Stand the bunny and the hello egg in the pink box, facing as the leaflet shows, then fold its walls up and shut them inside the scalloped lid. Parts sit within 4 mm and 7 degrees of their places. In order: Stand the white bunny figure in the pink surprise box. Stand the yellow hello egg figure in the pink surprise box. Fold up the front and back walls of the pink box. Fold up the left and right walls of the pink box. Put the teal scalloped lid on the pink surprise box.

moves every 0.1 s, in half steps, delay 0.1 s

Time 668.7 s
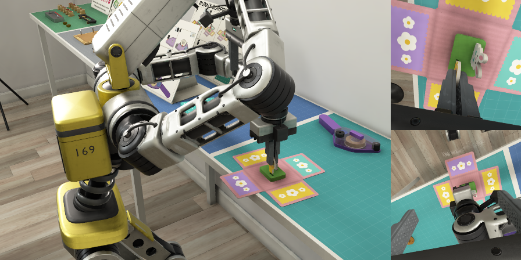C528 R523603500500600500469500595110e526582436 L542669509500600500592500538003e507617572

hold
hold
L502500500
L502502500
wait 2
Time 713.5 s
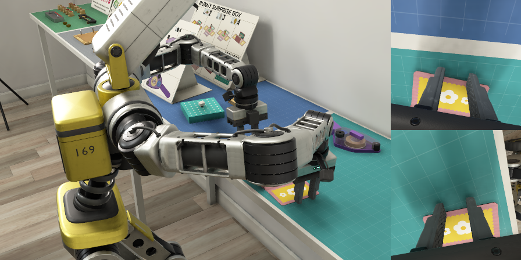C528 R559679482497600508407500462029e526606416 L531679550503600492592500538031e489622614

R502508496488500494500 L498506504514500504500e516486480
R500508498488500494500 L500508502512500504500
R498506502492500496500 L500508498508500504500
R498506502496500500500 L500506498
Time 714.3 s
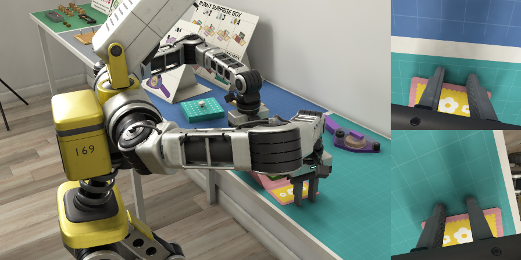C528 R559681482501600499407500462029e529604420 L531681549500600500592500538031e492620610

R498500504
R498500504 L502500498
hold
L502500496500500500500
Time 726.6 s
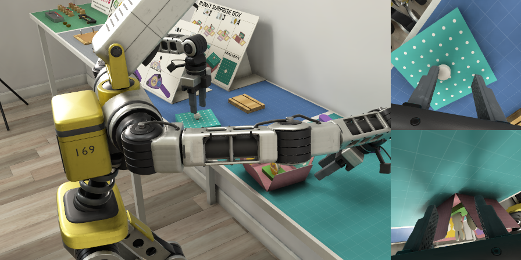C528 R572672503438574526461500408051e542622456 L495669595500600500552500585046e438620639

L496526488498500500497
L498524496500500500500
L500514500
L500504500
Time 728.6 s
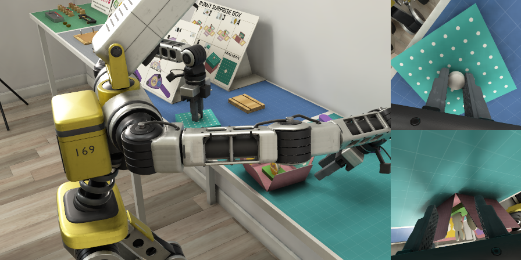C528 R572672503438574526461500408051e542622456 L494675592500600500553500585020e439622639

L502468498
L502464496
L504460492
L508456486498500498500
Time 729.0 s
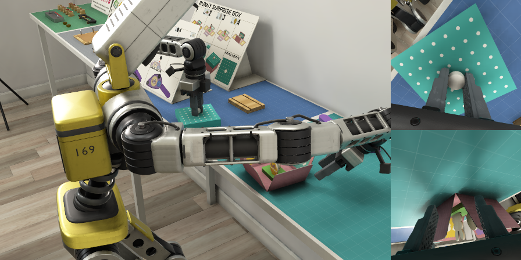C528 R572672503438574526461500408051e542622456 L494669592500600500552500585020e439620639

L516456474496498496500e526476494
L522454460496496494500
L528458446494494494500
L532464436494494492500
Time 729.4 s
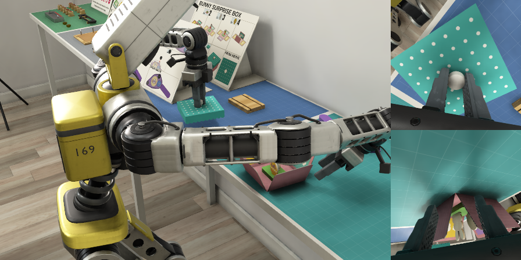C528 R572672503438574526461500408051e542622456 L498658585503600498551500586020e448614637

L534474434494496490500
L534484432492496490500
L534490430492494492500
L534490428492494490500e558480470
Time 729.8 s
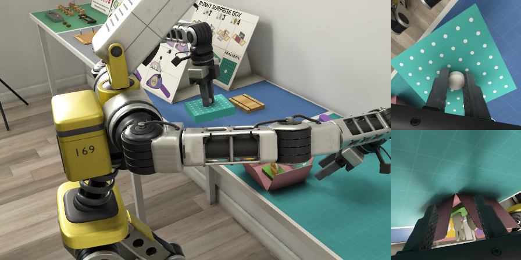C528 R572672503438574526461500408051e542622456 L504653572509599494548501588020e458612634

L536490424492494490500e558478466
L538490424492494490500e560484462
L538492424492494490500e560486456
L538492424492494490500e556488456
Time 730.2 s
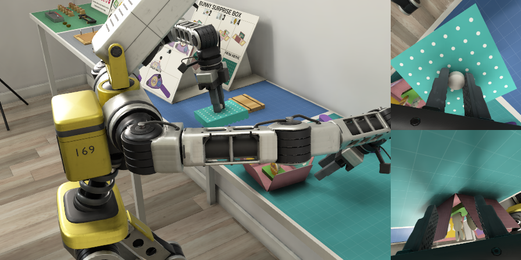C528 R572672503438574526461500408051e542622456 L513651554517598488543503590020e475607624

L538494428492496490500e550486454
L536498432494496492500e546490456
L536500436494496492500
L536500438494496492500
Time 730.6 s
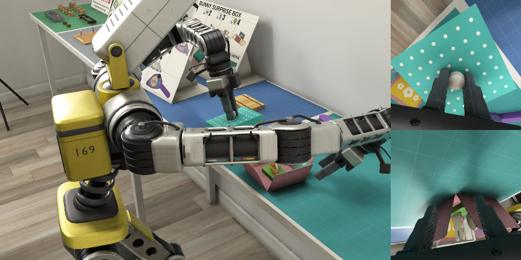C528 R572672503438574526461500408051e542622456 L521650538524596485540505591020e486605613

L534502444
L530506450
L526508462
L518508472
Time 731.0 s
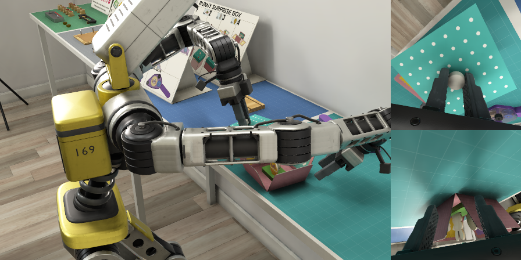C528 R572672503438574526461500408051e542622456 L529651527527595483539505592020e494605604

L510512484
L506516492
L502512498
hold
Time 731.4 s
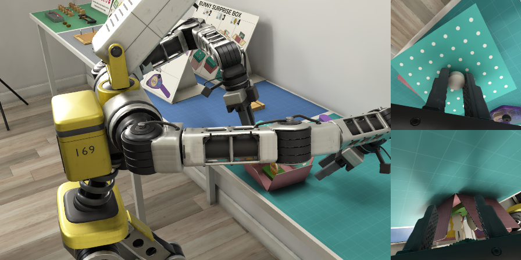C528 R572672503438574526461500408051e542622456 L531653524527595483539505592020e495606602

hold
L500500500
hold
R496500502500500502500 L500504500
R492500504502500504500 L500508500
R492500504504500506500 L500512500
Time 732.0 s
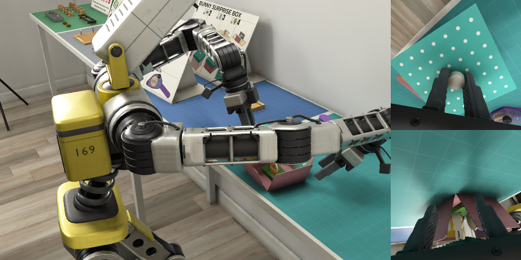C528 R571672503437573527461500408051e542623456 L531655524527595483539505592020e495607602

R490500504502500506500 L500510498
R488502504502500506500 L500510498
R488500504504500506500 L502508498
R490500506504500508500 L504504496
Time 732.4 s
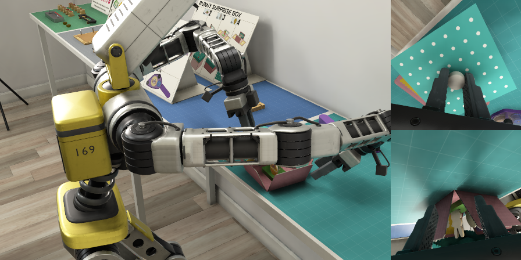C528 R569673504434570528461500408051e542623455 L531657523527595483539505592020e496607602

R490500506504500508500 L506500496
R492502504502500508500 L508500496502500500500
R494500502502500506500 L508498494
R494500504 L510496494502500502500
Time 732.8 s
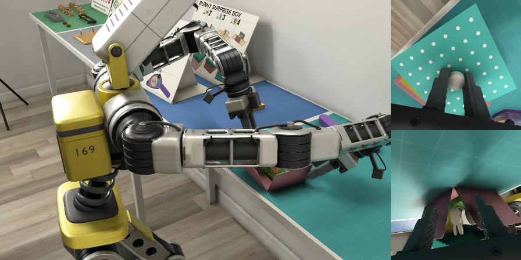C528 R567673505430565530461500408051e542625456 L532657522527595484539505592020e497608600

R494500502502500502500 L510496494
R494500502 L508496494502500502500
L510496494
R496500502 L510496494502500502500
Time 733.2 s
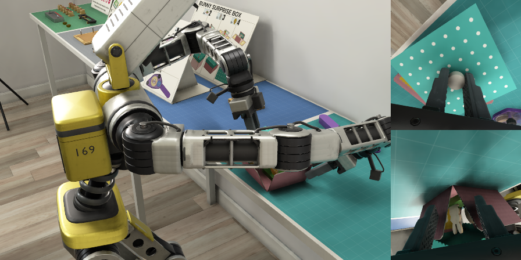C528 R566673505429564530461500408051e542626455 L534656521525596485539504592020e498607597

R496500502 L508496494
R496500502500500500497 L508498494502500502500
R496500502 L508498496502500502500
R496500502 L508498494502500502500
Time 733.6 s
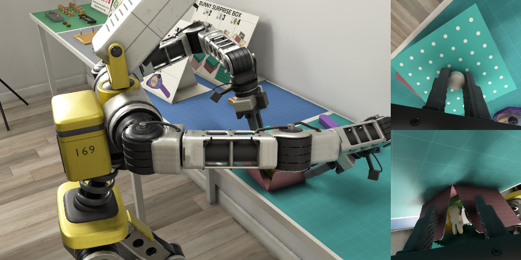C528 R565673506429564530461500408049e542625454 L536656520524596486539504592020e499607596

R496500500 L508498494502500502500e504492486
R496500500 L508498494502500504500e504492486
R496500502 L510498494
R494500502 L510498494502500502500
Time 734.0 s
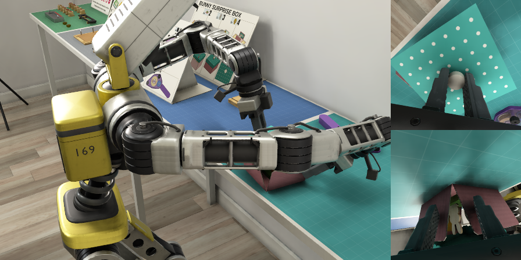C528 R564673506429564530461500408048e542625453 L538655519521597488539503592020e500606592

R494498502500500500503 L510500494502500502500
R496498502 L508498494502500502500
R496500502 L508498494502500502500
R496500502 L508498494502498502500
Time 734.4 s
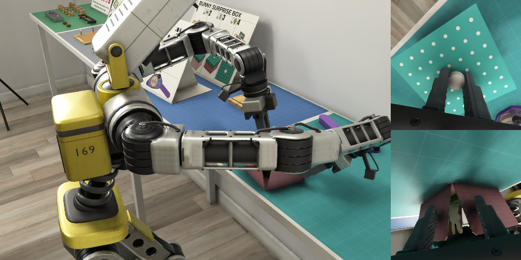C528 R563673506429564530461500408051e542625452 L540655518520597489539502592020e501606590

R496500502 L508498492504500502500
R496500502500500500497 L508498494504500504500
R496500502 L508500494
R496500502 L508500494502500502500
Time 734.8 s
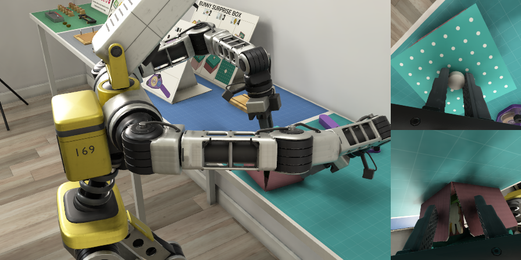C528 R562673507429564530461500408048e542625451 L542655516517598492538501592020e502605586

R496500502 L508500496502500502500
L506498496
hold
R498500500500500500503
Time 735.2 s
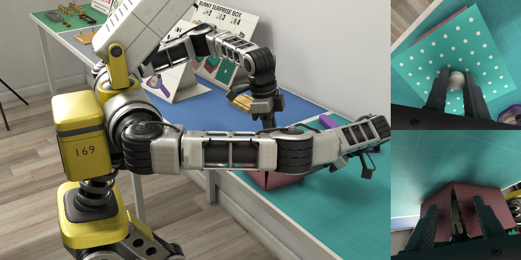C528 R562673507429564530461500408048e542624451 L543655515516598493538501592020e503605584

hold
R500500500
R500500500500500500497
hold
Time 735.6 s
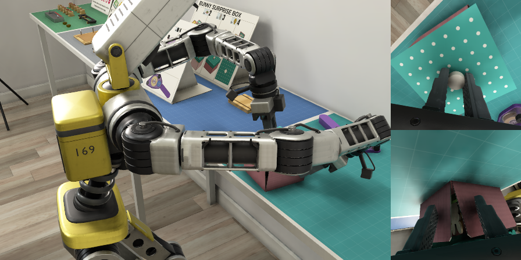C528 R562673507429564530461500408051e542624450 L543655515516598493538501592020e503605584

hold
R500500500500500500497
L502500500500500502500
R498500502500500500495 L502500498
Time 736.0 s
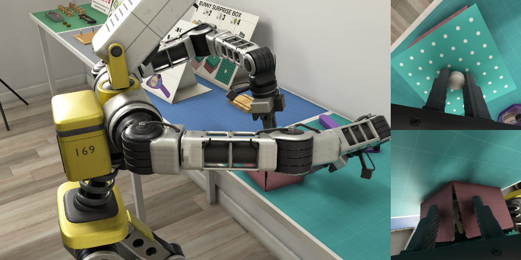C528 R562673507429564530461500408045e542624450 L543655515516598493538501592020e503605584

R496500502 L502500496502500502500
R496500502 L502502496
R496500500
L502502498500500502500
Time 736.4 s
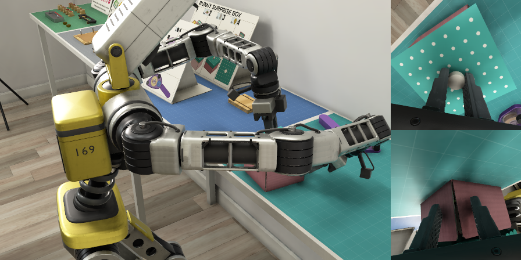C528 R561673507429564530461500408040e542624450 L544655514514599494539500592020e503606582

L502500498
hold
hold
hold
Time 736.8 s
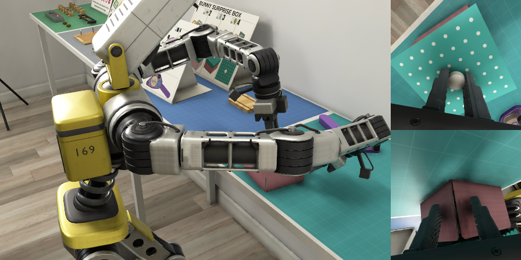C528 R561673507429564530461500408040e542624449 L544655514514599494538501592020e504606582

R498500500
L502500500500498500500
R498500500 L502502498
L500504498502500502500
L500504500502500504500
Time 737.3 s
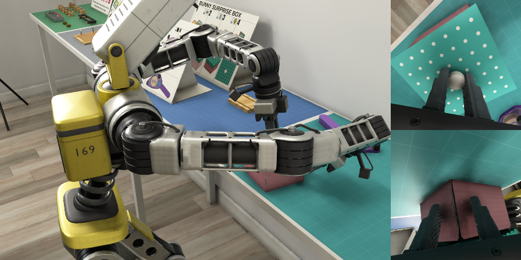C528 R560673507429564530461500408040e542624449 L544655514513599494538501593020e504606581

L502504500502500504500
L502506500502500506500
L500506498502500506500
L500506498502500506500
